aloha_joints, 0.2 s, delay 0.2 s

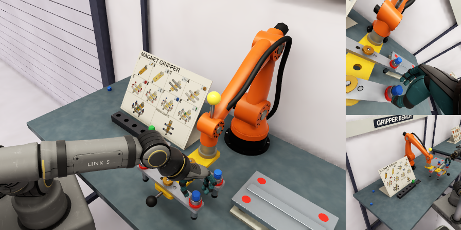R joints -61 -40 -82 111 -46 41 6, 420 -256 200, 2 -4 -100, 97 -24 3, 38, tips 13 14 104, 18 64 106, 3 65 105. Torso joints 554. Base. Camera 128 -611 782, 42 68 -60, 86 -52 1
[-1.064, -0.699, -1.440, 1.929, -0.808, 0.713, 0.105, 0.47, 0.013, 0.014, 0.104, 0.018, 0.064, 0.106, 0.003, 0.065, 0.105, 0.554, 0.000, 0.000, 0.000]

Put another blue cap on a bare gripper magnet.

[-1.000, -0.674, -1.326, 1.929, -0.764, 0.773, 0.117, 0.47, 0.013, 0.015, 0.104, 0.018, 0.064, 0.106, 0.003, 0.065, 0.105, 0.554, 0.000, 0.000, 0.000]
